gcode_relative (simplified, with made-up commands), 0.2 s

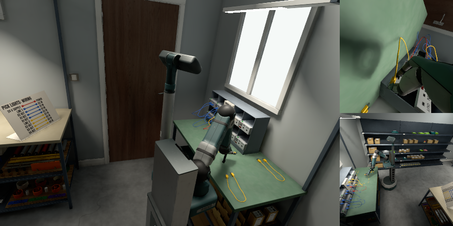R 603 251 78, 87 -21 -44, 15 97 -17, 4, tips 16 33 124, 16 58 126, 7 44 63. Base. Camera -455 -565 918, 44 80 -41, 89 -44 10

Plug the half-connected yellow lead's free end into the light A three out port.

G91 G1 X11.0 Y26.7 Z25.0 A1.7 B-0.4 C0.9 S0.0
